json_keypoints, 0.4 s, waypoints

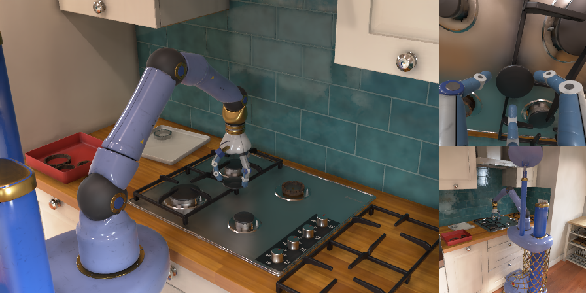R 579 47 60, 0 0 -100, 34 94 0, 82, tips 0 -49 146, 43 24 147, -42 24 147. Base. Camera -598 -966 882, 67 61 -42, 66 -75 -3
{"arm": {"points": [579.8, 47.4, 179.6, 561.9, -0.6, 59.7, 596.7, 95.2, 59.5], "thumb": [0.0, -49.0, 146.4], "index": [42.5, 24.2, 146.7], "middle": [-42.4, 24.5, 146.8]}, "base": [0.0, 0.0, 0.000]}

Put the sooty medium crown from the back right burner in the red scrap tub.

{"arm": {"points": [685.4, -68.3, 195.2, 654.4, -107.8, 75.3, 715.5, -28.4, 75.2], "thumb": [0.0, -48.1, 146.4], "index": [41.7, 24.3, 146.7], "middle": [-41.4, 23.5, 146.8]}, "base": [-0.1, -0.1, 0.000]}
